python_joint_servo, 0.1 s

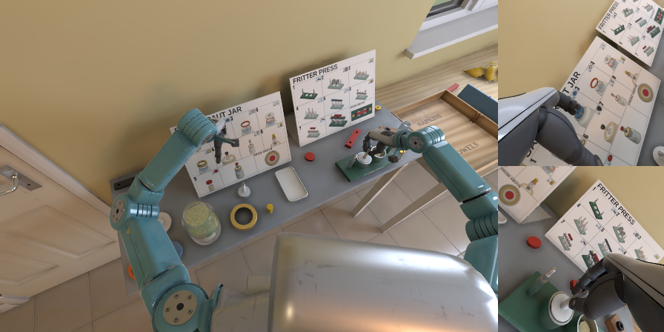R joints 74 49 -62 78 74 -56 -3, 635 -296 113, 6 2 -100, 89 45 6, 5, tips 15 37 124, 21 57 125, 4 57 125. L joints 75 44 -40 110 53 -102 44, 541 247 253, 0 0 -100, -100 0 0, 96, tips 15 12 123, 21 -106 124, 4 -106 125. Torso joints 296. Base. Camera 81 110 846, 54 6 -84, 5 -100 -4
right.servo_j([1.293, 0.850, -1.079, 1.364, 1.288, -0.975, -0.046])
right.gripper.move(0.005)
right.move_thumb(0.015, 0.037, 0.124)
right.move_index(0.021, 0.057, 0.125)
right.move_middle(0.004, 0.057, 0.125)
left.servo_j([1.309, 0.766, -0.706, 1.917, 0.927, -1.780, 0.762])
left.gripper.move(0.096)
left.move_thumb(0.015, 0.012, 0.123)
left.move_index(0.021, -0.106, 0.124)
left.move_middle(0.004, -0.106, 0.125)
torso.move(0.296)
base.move(0.000, 0.000, 0.000)

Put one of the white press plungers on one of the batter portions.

right.gripper.move(0.004)
right.move_thumb(0.015, 0.036, 0.124)
